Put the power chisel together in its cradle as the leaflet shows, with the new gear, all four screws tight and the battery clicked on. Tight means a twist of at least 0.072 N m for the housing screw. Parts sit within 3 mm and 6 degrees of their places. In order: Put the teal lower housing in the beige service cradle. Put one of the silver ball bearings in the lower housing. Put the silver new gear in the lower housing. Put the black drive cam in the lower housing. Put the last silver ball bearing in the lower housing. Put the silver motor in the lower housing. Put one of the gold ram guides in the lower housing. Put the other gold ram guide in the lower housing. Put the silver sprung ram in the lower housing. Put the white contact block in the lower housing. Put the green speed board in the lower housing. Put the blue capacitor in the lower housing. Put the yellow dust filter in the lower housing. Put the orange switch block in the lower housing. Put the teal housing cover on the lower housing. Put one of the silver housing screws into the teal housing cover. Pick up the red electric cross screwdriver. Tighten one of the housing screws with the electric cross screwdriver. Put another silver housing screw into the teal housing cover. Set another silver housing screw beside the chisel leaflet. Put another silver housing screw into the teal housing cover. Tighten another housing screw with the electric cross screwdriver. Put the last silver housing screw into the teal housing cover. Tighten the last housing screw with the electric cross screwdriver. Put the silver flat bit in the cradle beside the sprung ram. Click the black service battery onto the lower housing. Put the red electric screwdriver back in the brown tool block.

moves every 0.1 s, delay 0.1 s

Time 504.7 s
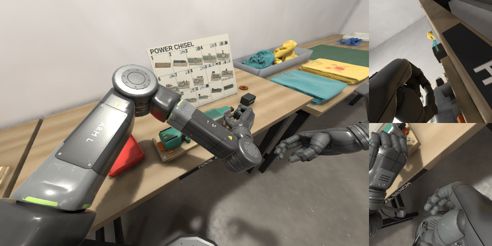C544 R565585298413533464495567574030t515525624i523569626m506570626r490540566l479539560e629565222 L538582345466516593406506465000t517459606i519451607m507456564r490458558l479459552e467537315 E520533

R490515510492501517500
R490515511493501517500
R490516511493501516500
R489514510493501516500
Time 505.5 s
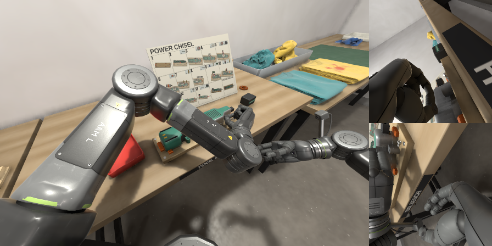C544 R557595307408481465463571559030t515525624i523569626m506570626r490540566l479539560e622582231 L538582345466516593406506465000t517459606i519451607m507456564r490458558l479459552e467537315 E520533

R493507505496501509500
R495502502
hold
hold
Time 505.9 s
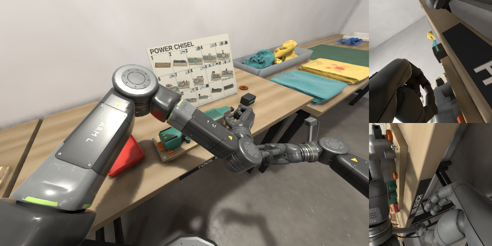C544 R555597309410472467457570557030t515525624i523569626m506570626r490540566l479539560e619586233 L538582345466516593406506465000t517459606i519451607m507456564r490458558l479459552e467537315 E520533

hold
hold
hold
R498498500
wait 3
R499494502503500497500e503492502 L498493496
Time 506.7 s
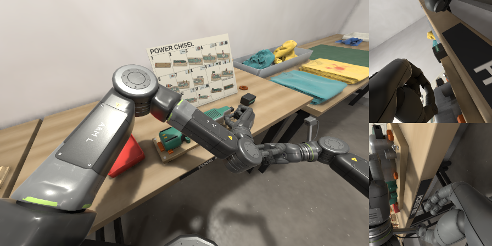C544 R555597309410473466458570557030t515525624i523569626m506570626r490540566l479539560e619586233 L538582345466516593406506465000t517459606i519451607m507456564r490458558l479459552e467537315 E520533

R500489505506501493500 L497486493
R501482508509503489500 L495478490500499499500
R501479509511503486500 L492474487501499498500
R501478510513503486500 L486477486502497496500
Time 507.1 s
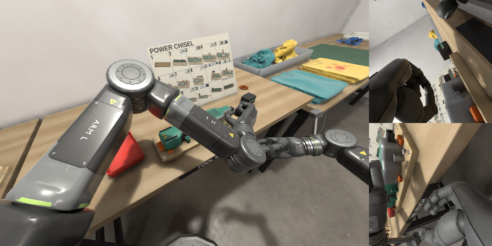C544 R555590313406493467471567568030t515525624i523569626m506570626r490540566l479539560e622579234 L536573341466516593407508464000t517459606i519451607m507456564r490458558l479459552e465533315 E520533

R501479510513503486500 L480483486503496495500
R500479510512504486500 L476488488503495493500e494495500
R500478510512504485500 L474489488503494492500
R500479509512503485500 L473490487504493492500
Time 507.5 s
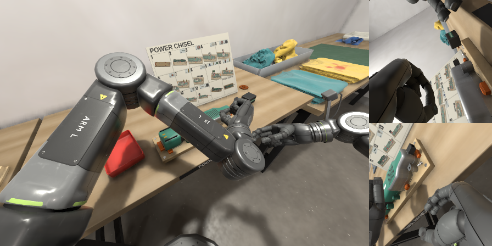C544 R556583317405518473487558580030t515525624i523569626m506570626r490540566l479539560e624571234 L526568335461516591411519458000t517459606i519451607m507456564r490458558l479459552e462530314 E520533

R500479509513503486500 L474489486504493492500e500485495
R498485512512503486500 L475491487504494492500e511457480
R496490515512503486500 L476490488504494492500e518442469
R494498518512503485500 L480493491503494494500e516455472
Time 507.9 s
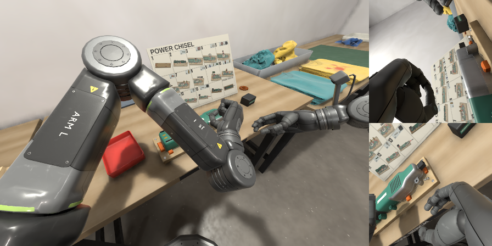C544 R556579322410538480499546589030t515525624i523569626m506570626r490540566l479539560e624565236 L517565331456515589417530454000t517460606i519451607m507456564r490458558l479459552e465516308 E520533

R492497522513504485500 L486492495502496495500e510471480
R490502523512504486500 L492497497
R489502523513503486500
R490502523512503486500
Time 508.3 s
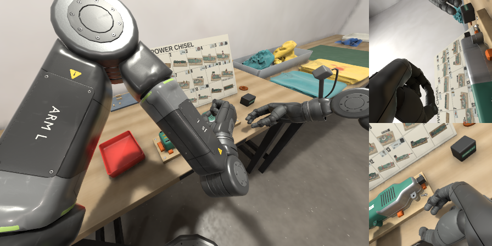C544 R553581333419558493511528595030t515525624i523569626m506570626r490540566l479539560e622562242 L514564330454515587420535451000t517460606i519451607m507456564r490458558l479459552e468510304 E520533

R491500523512504485500
R491499523513504485500
R489499521513503486500
R491500516510503489500
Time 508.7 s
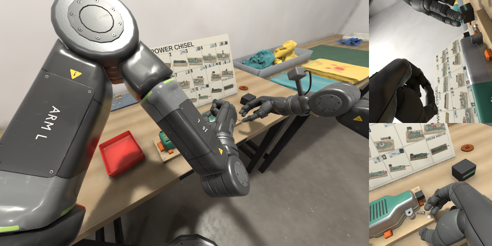C544 R549583344434574510520505598030t515525624i523569626m506570626r490540566l479539560e618558248 L514564329454515587420534451000t517459606i519451607m507456564r490458558l479459552e468510304 E520533

R495500511506502493500
R497499505503501497500
hold
hold
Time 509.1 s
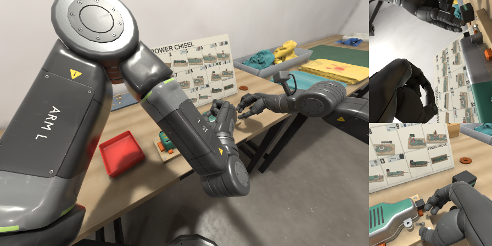C544 R549583346437576514521500598030t515525624i523569626m506570626r490540566l479539560e617557250 L514564329454515587420534451000t517459606i519451607m507456564r490458558l479459552e468510304 E520533

hold
Rt500499500i500502500m500499499
Rt500491502i499511502m499491494
Rt500478502i497522502m499478477
Rt501472500i496530499m500477462
Rt500473496i495521497m501486462
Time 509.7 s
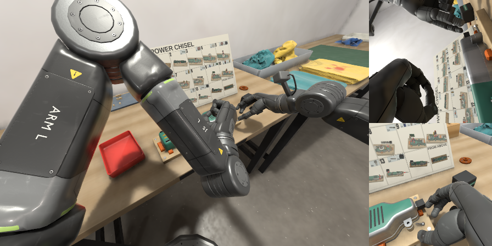C544 R549583346437576514521500598050t515505627i521592628m505548602r490540566l479539560e617557250 L514564329454515587420534451000t517459606i519451607m507456564r490458558l479459552e468510303 E520533

Rt500483496i494513496m501497476
Ri496505498m500499490
Rm500499494
Rt500499500
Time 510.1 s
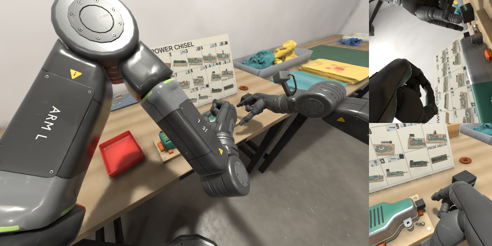C544 R549583346437576514521500598071t515488623i515604624m506544577r490540566l479539560e617558250 L514564329454515587420534451000t517459606i519451607m507456564r490458558l479459552e468510303 E520533

hold
hold
R499499500500498499500t500506501i500499500
R498499500500496499500t500511502i500494502
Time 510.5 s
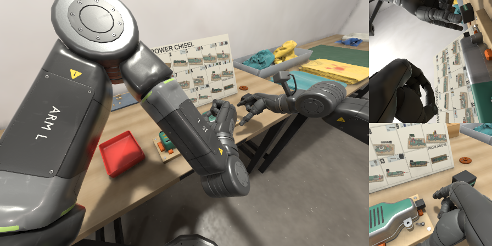C544 R549583346437576514521500598071t515488623i515605624m506543574r490540566l479539560e617557250 L514564329454515587420534451000t517459606i519451607m507456564r490458558l479459552e468510303 E520533

R498499501500495500500t500512501i500489501
R498500502501494500500t500513500i500485501
R498500502501493500500t500511500i500489500
R497501502500493500500t500511500i500490500
